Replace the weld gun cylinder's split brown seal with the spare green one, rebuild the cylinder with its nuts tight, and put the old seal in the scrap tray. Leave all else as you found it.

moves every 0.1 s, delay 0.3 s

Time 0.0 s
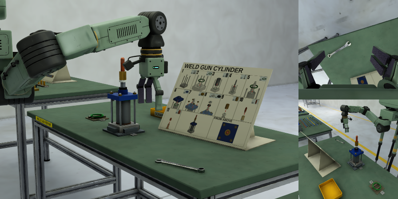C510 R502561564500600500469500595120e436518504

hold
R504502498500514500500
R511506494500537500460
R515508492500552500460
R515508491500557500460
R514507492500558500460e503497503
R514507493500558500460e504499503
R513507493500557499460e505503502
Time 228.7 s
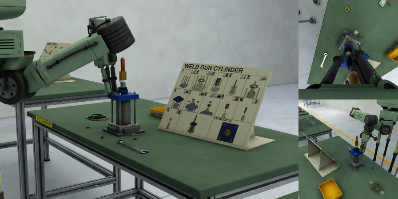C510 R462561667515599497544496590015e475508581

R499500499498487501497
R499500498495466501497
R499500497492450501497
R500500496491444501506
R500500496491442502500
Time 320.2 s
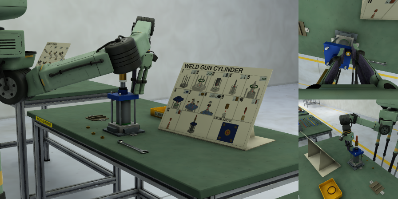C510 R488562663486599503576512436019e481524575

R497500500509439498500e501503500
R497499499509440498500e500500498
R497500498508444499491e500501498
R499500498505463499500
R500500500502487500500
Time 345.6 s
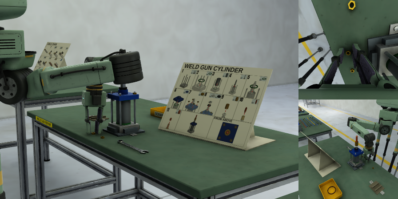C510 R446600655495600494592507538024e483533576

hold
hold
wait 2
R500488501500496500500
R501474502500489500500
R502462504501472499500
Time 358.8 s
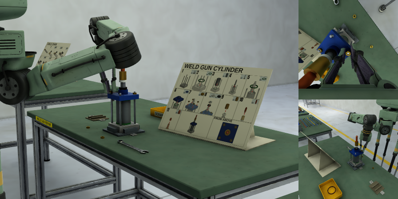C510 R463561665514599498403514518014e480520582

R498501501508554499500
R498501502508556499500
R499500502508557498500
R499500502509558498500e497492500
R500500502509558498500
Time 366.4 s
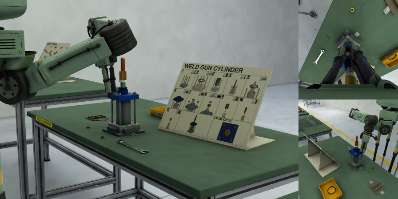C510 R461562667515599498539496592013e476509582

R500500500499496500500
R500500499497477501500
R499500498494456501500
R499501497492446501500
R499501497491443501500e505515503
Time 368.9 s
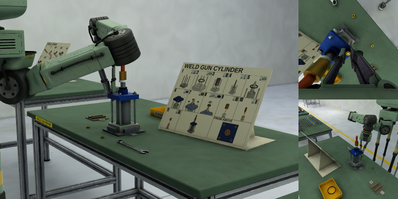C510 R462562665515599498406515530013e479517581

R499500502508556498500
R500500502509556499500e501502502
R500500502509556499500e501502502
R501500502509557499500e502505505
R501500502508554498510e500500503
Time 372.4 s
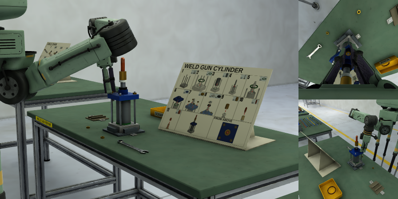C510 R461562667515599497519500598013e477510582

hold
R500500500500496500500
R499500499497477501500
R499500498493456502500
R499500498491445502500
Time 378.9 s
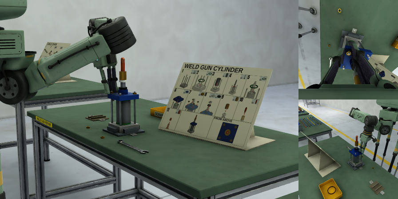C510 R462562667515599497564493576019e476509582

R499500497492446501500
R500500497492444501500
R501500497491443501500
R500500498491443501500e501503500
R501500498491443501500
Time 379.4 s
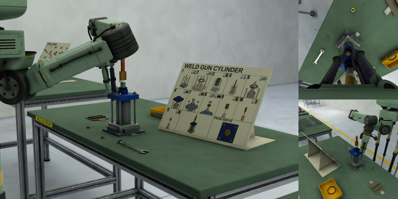C510 R461562667514599498518500598019e478514582

R502500497491444501500e498495496
R503500498491443502500
R503500498492447501500e502506500
R501500500495466501500
R501500500498487500500
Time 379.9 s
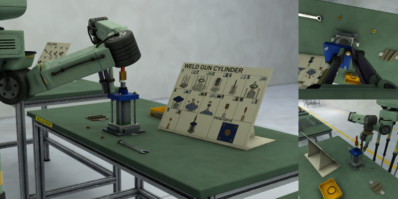C510 R462562665515599498424513564019e480518582

R500501500
hold
R500501500500500500491
hold
hold
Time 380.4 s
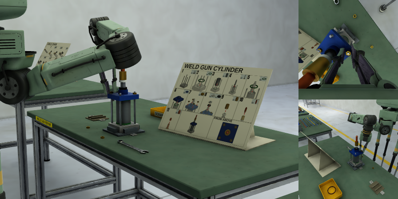C510 R463562665515599498403515518019e480520582

R500500499
R500500500500504500500
R499500500503523500496
R498500500506544499500
R498500501508555498500
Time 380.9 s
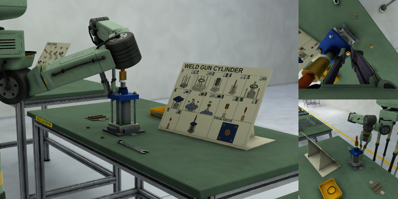C510 R463562665515599498403515518013e480520582

R498500501508556498500
R498500502509557498500
R499501502509556498500e497493499
R500500502509557499500
R500500503508558499500e500499503
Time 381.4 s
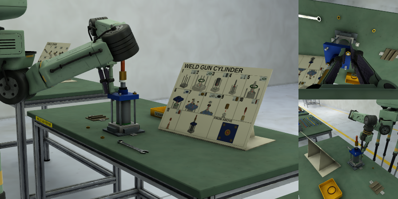C510 R462562666515599497441511580013e478513581

R501500502508557499500e500501504
R501500502508553498510
R501500501506535499506
hold
hold
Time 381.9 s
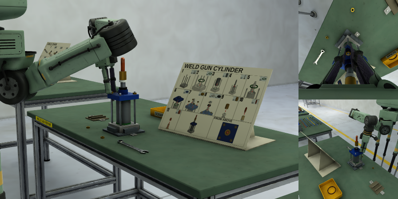C510 R462562667514599497538497592013e477510582

R500500500499496500500
R499500499496477500500
R499500498494456501500
R499500498492445501500
R500500497491444501500
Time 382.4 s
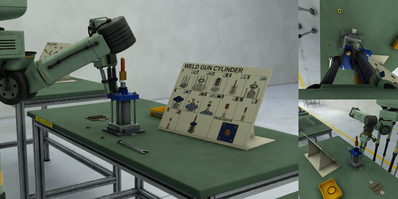C510 R462562667515599497563493577019e476508582

R500500497491444501500
R501500497492444502500e502505499
R502500498491443502500
R502500498491443501500e501503499
R502501499492443501500e499499497
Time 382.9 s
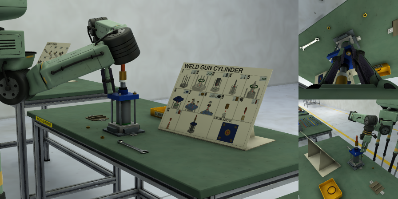C510 R461562666515599498477506597019e480518583

R503500498492447501491
R502500499495466501500
R501501500498487500500
hold
R500500500500504500500
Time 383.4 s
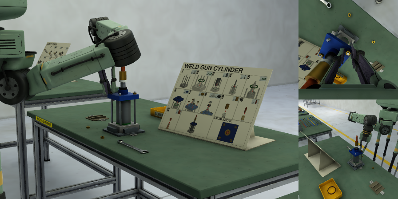C510 R462562665515599498405515529018e480519582

R499500500503524500496
R498501500506544499500e493482496
R498501501508554498500
R498501501508556498500
R498501502509557498500e493484499
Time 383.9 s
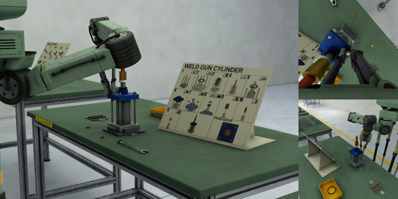C510 R462562665514599497406514531013e480519582

R499501502508557498500e498495502
R500501503509558499500e500500503
R500501503509557499500e502504503
R501500502509557498500
R501500502508554499510e502503503
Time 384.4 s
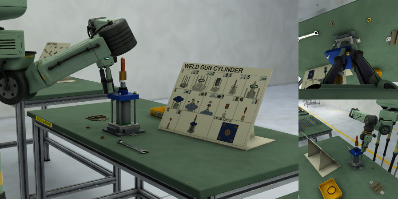C510 R461562666515599497478506597013e477510581

R501500501505535499506e504508503
hold
hold
R500500500500496500500
R500500499497477501500
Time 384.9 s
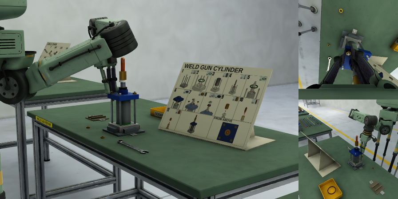C510 R462562667514599497563493577018e477512583

R499501498493456501500
R499501498492445501500
R499500497491443501500e504510500
R500500497491444501500e501502498
R501500497491443501500
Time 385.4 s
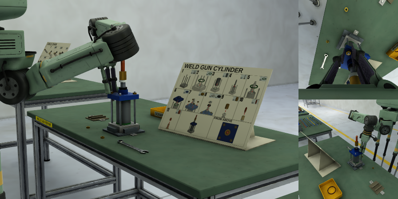C510 R462562667515599498538497593019e479515583

R502500498491442502500e500500497
R502500498491443502500e499498497
R503500496491443501500e498496495
R503501497492446501500e499498496
R502500499495466501500
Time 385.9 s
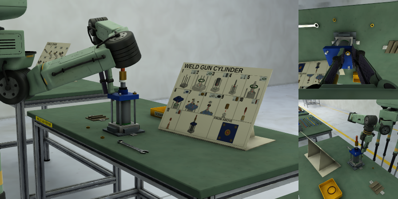C510 R462562666514599498439511579020e480519583

R501501499498488500500
hold
hold
R500501500499500500491
hold
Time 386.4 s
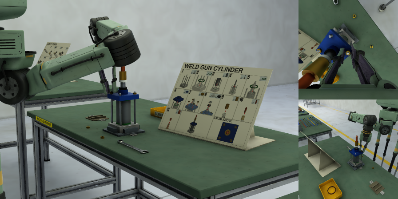C510 R463562665514599498403514518019e480518581

hold
R501501500
hold
hold
R500501500501504500496
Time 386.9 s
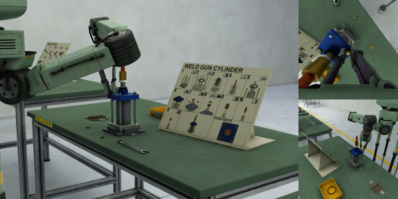C510 R463562665514599497403515517013e480518582

R499501500504524499500
R498501501507545499500
R498501502508554499500
R498501502508557499500
R498501502508557498500e496491501
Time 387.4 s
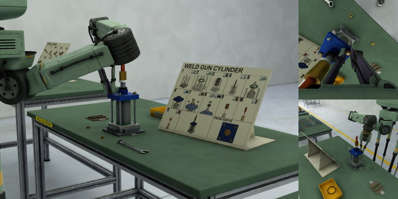C510 R462562665515599498409514539013e479517581

R499501503508556498500
R499501503509557499500e502503503
R500501503509557498500e502502502
R501501503509557498500e502503503
R501501503508554499510e500501503
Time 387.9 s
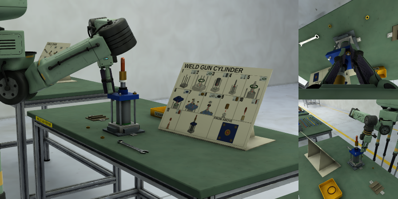C510 R461562666514599497488505599013e476510581

R501501502506535499506
hold
R500501500501502500500
R500501500500496501500
R500501499496477501500
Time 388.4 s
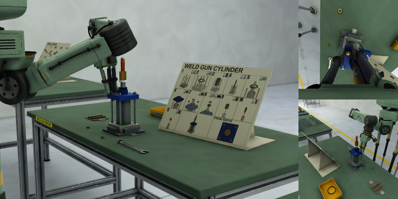C510 R462562667515599497564492576019e477510582

R500501498493456501500
R500501497492444501500
R500500497492443501500
R501500497492444501500e503509501
R501500498491444501500e501502498
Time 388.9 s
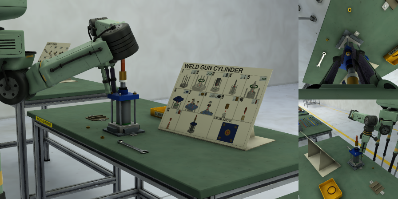C510 R461562667514599497527499596019e478513583

R501500497491443501500e501502498
R502500497491443501500e499498497
R503500497491442501500
R503501497491448501490
R502501500494466501500
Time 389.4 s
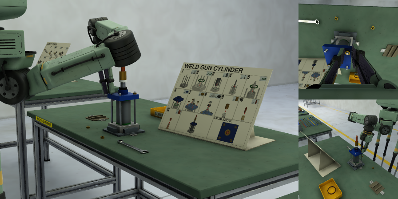C510 R462562666515599498431511571020e480518583

R501501499497487500500
hold
R500501500501504500500
R499501500504524500500
R498501501506544499500e494482496
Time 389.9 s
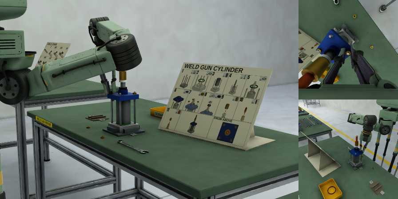C510 R463562665515599497403515517013e481522583

R498502501507555498497
R498501502508557498497
R499501502509557499506
R499502503509556499500
R500501503509557498500e498496501
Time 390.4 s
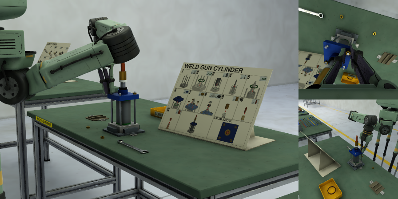C510 R462562665515599497433512573013e479516582

R500501503509557498500e501502503
R501501503509557499500e503506504
R501501503508554499510
R501501502505533499506
R501501501502512499500
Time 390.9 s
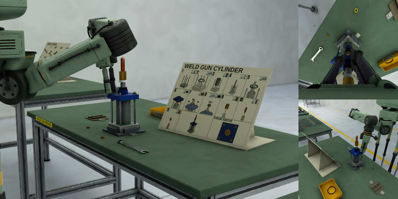C510 R461562667515599497529498596013e477510582

hold
R500501500500496500500
R500501499497477501500
R499501498494456501500
R500501498492445501500
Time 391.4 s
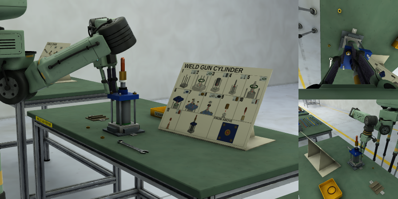C510 R462562667515599497564493576019e476509582

R500501497491442501500
R501500497492444501500
R501500497492443501500e501504498
R502500498491444501500
R502500497491442501500e498495497
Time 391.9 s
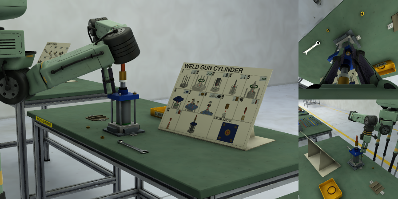C510 R461562666515599497486505599019e479516583

R503500497491443501500
R503501496491446501500e502506499
R502501499494466501500
R501501499497488500500
hold
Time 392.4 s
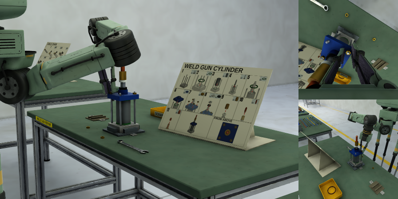C510 R462562665515599498408514537019e480518582

hold
R500502500500501500488
hold
hold
hold
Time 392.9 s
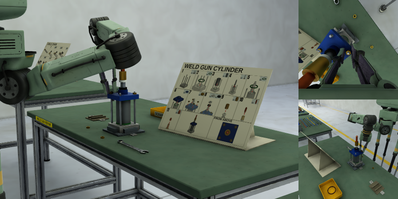C510 R463562665515599498403515517019e480520582

hold
hold
R500501500500504500500
R499501500503523499500
R498501501506544499500
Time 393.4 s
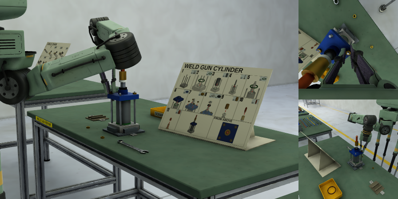C510 R463562665514599498403515518013e481520582

R498501501508555498500
R498501502509557498500
R498502502509557498500
R499502503509557498500e497493501
R499501503508556499500
